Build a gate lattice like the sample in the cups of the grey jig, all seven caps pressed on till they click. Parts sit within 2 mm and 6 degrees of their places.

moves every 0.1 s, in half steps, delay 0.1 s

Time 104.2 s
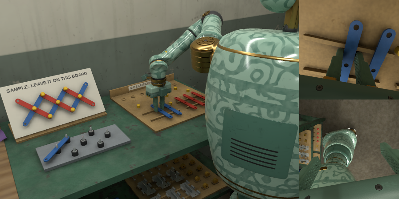C525 R675581474500600500582500443110e715539415 L506656542500600501583500556022e563559556

L499500499500500500495
hold
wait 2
L500490500
L500478500
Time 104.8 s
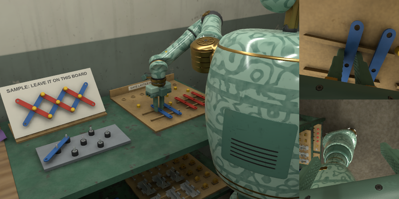C525 R675581474500600500582500443110e715539415 L506656542500600501583500556019e563559556

L499460499
L494448494
L476444481499502499500
L454448464499506499500
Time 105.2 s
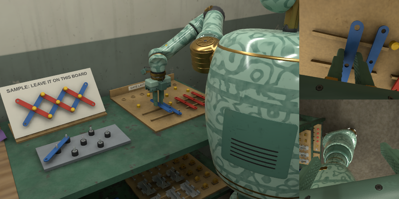C525 R675581474500600500582500443110e715539415 L505648542500600501583500555019e564554554

L435466446500512500500
L426486438500518500500
L422496436500524500500
L419496436499530501500
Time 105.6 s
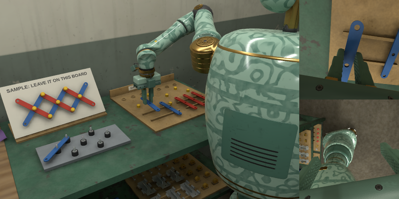C525 R675581474500600500582500443110e715539415 L491642530501600501589499546019e553553556

L422498439499532501500
L425500439500534500500
L429500440501534501500
L429500440501534501500
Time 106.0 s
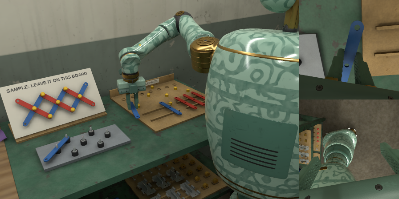C525 R675581474500600500582500443110e715539415 L476642517501600500597499524019e533559557

L429498440499534501500
L428498439499534501500
L426498438499534501500
L425500436501532501500
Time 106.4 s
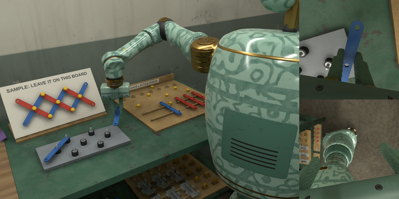C525 R675581474500600500582500443110e715539415 L460641505501600500600499499019e514565552

L422498436501528501500
L421498435499524501500
L424500437499518501500
L426502440500512503500
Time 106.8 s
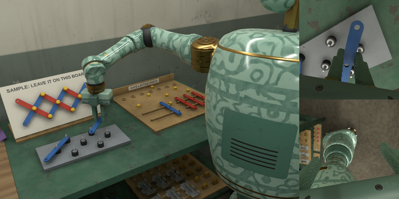C525 R675581474500600500582500443110e715539415 L445642491501600500598499479019e497569542

L439512451
L458522465
L478528483
L492526497500500500500
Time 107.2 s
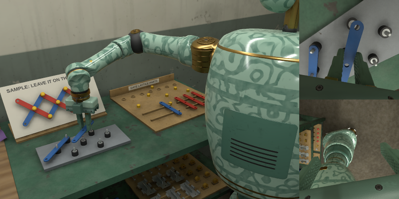C525 R675581474500600500582500443110e715539415 L433645482501600500597499476019e485572531

L500520503
L501512501
L500506500
hold
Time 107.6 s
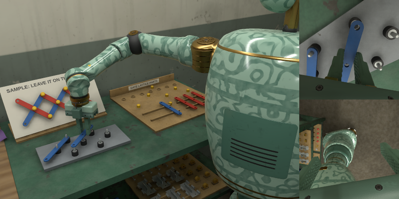C525 R675581474500600500582500443110e715539415 L433649482501600500597499475019e484573529

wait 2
L500500500
L500502500500498500500
L500504500
L500504500
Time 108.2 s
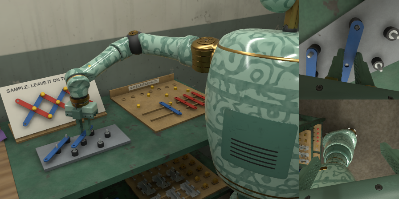C525 R675581474500600500582500443110e715539415 L433649482501600500597499476019e483573529

L501504499
L501504499
L500506500
L499506499
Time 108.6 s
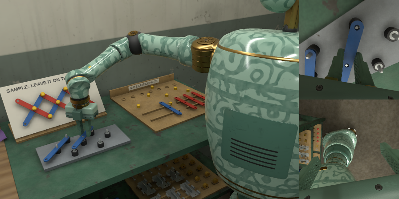C525 R675581474500600500582500443110e715539415 L433650482501600500597499476019e483573529

L499506499
L500506500
L500506500
L500508500
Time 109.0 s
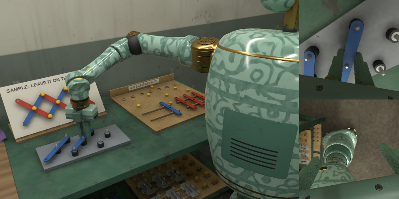C525 R675581474500600500582500443110e715539415 L433652482501600500597499476019e483573529

L499508499
L500506497
L501504499
hold
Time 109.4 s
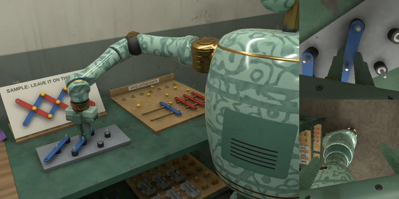C525 R675581474500600500582500443110e715539415 L433654482501600500597499476019e483573528

hold
hold
L500500500500500500514
L500500500500500500513
hold
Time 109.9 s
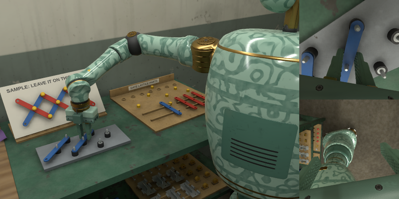C525 R675581474500600500582500443110e715539415 L433654482501600500597499476033e483573528

hold
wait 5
L499490499
L500476500
L506460503
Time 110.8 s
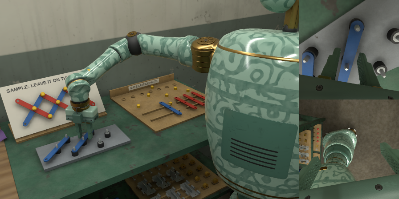C525 R675581474500600500582500443110e715539415 L433652482501600500597499476032e483573529

L515452510
L538458531500498500500
L558472549500494500500
L574486562500490500500
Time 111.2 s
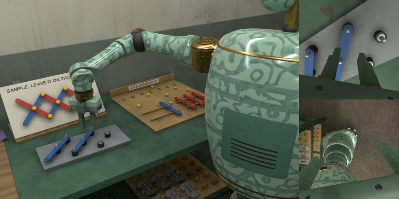C525 R675581474500600500582500443110e715539415 L438644486500600500597500477032e487572533

L579494563500484500500
L579500563500480497500
L581500564500474497500
L581500564500470497500
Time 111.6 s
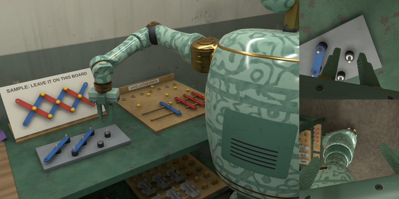C525 R675581474500600500582500443110e715539415 L456643501500600500600500492032e507566549

L581502564501468499500
L582502566501466499500
L581500564500466500500
L579500563499466499500
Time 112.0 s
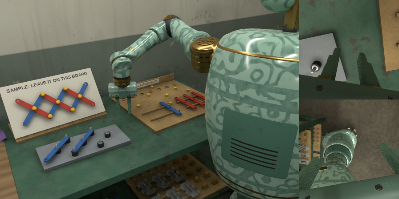C525 R675581474500600500582500443110e715539415 L471643513500600500599500513032e521562555

L579498563500464497500
L578498561501466499500
L578500561501468499500
L579500563500472500500
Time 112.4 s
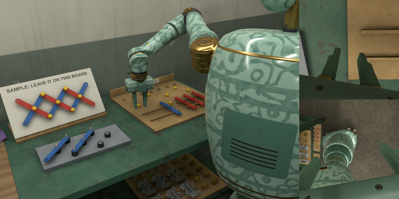C525 R675581474500600500582500443110e715539415 L487643526500600500593500537032e542556557

L581498564500474500500
L579498563501478499500
L579502563500484497500
L575510558500490497500
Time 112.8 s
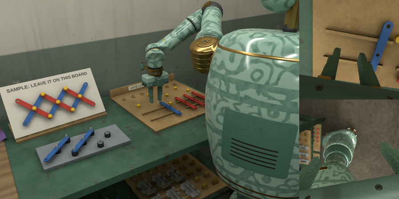C525 R675581474500600500582500443110e715539415 L504643540500600500585500553032e562550553

L569518555
L546536536
L522548517500500500500
L504546504
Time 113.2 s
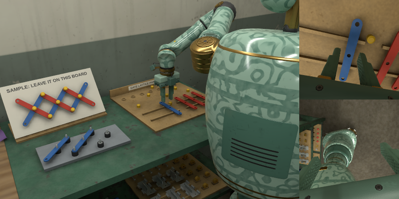C525 R676581474500600500582500443110e715539415 L516648549500600500583500556032e574550549

L500534500
L500524497
L500518500
L500510500
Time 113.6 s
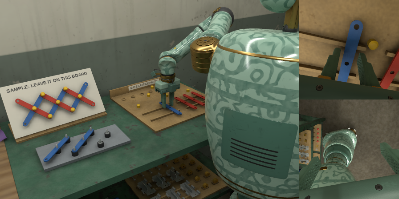C525 R675581474500600500582500443110e715539415 L516655549500600500583500556032e573555551

hold
hold
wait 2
L499500499500500500495
hold
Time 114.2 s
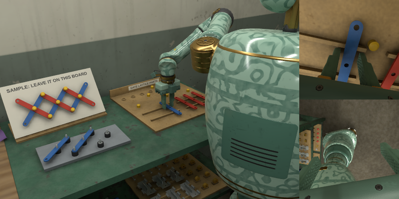C525 R675581474500600500582500443110e715539415 L516656550500600500583500556032e573556552

hold
L500498500500500500495
hold
L500500500500500500495
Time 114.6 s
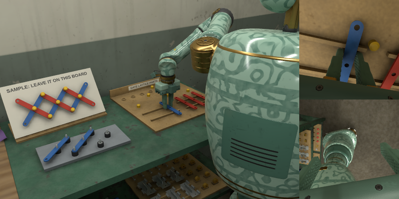C525 R675581474500600500582500443110e715539415 L516656549500600500583500556022e573556552

hold
L500500500501500499495
hold
hold
